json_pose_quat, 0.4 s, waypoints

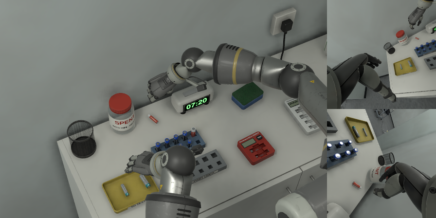R 665 -467 136, 30 -27 -92, 61 79 -4, 12, tips 13 22 105, 13 56 105, 5 36 62, -8 34 55, -18 32 50. L 555 -101 297, 0 0 -100, -92 39 0, 81, tips 13 10 103, 18 -89 104, 3 -89 105, -11 -90 102, -24 -88 86. Camera 293 555 1472, 20 -58 -79, -95 -31 -1
{"right": {"position": [0.665, -0.467, 0.136], "rotation": [0.188, 0.311, 0.928, -0.083], "gripper": 0.012, "thumb": [0.013, 0.022, 0.105], "index": [0.013, 0.056, 0.105], "middle": [0.005, 0.036, 0.062], "ring": [-0.008, 0.034, 0.055], "little": [-0.018, 0.032, 0.050]}, "left": {"position": [0.555, -0.101, 0.297], "rotation": [0.000, -0.554, 0.833, 0.001], "gripper": 0.081, "thumb": [0.013, 0.010, 0.103], "index": [0.018, -0.089, 0.104], "middle": [0.003, -0.089, 0.105], "ring": [-0.011, -0.090, 0.102], "little": [-0.024, -0.088, 0.086]}}

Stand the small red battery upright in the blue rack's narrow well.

{"right": {"position": [0.678, -0.469, 0.139], "rotation": [0.184, 0.239, 0.952, -0.048], "gripper": 0.013, "index": [0.013, 0.057, 0.106]}, "left": {"position": [0.554, -0.102, 0.296]}}
